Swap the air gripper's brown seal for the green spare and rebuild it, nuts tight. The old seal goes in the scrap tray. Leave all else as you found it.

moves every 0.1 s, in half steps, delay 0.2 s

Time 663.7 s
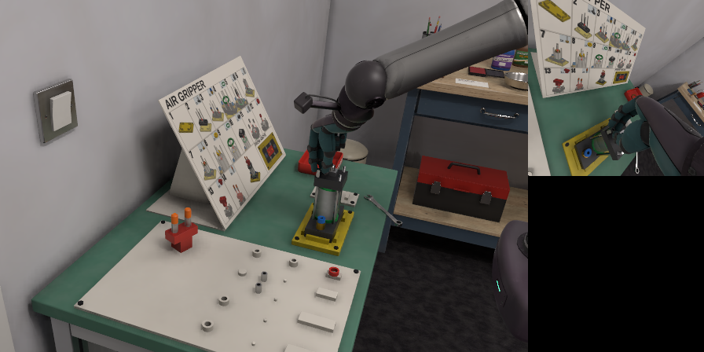C527 R537613473500600500474500596007t507538622i523559625m505560626r490543556l478541552e622517434

Rt506496501l500499503
Rt501500500r500500504l500500503
Rt499502500r500500502l500500502
Rr500500502
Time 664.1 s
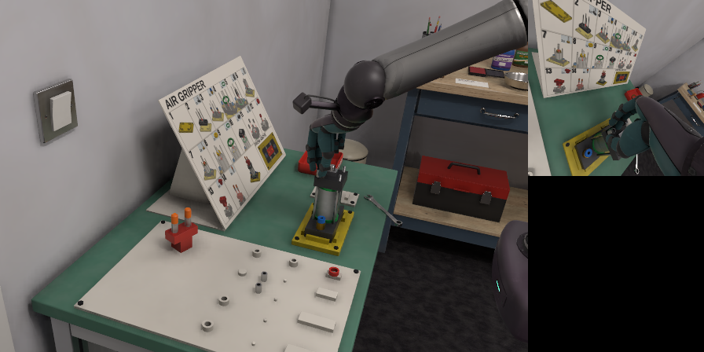C527 R536613473500600500473500596016t516531624i523561625m506562625r490541564l478540557e622517434

hold
Rr500500502l500500501
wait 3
Rr500499500l501499501
hold
hold
R502486500
R502474500
R500464500
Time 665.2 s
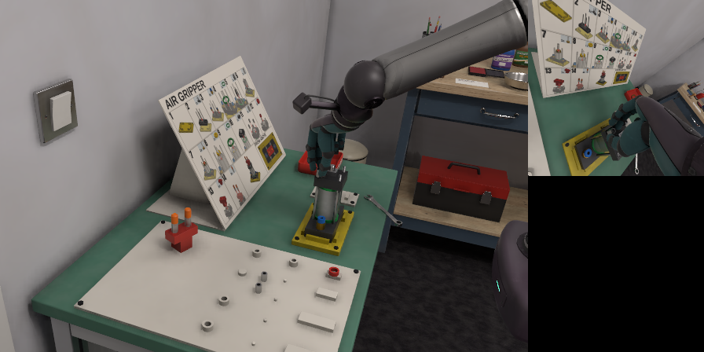C527 R536613473500600500473500596015t515532624i523561625m506562625r490540566l479539560e622517434

R502462498
R502472498500498500500
hold
hold
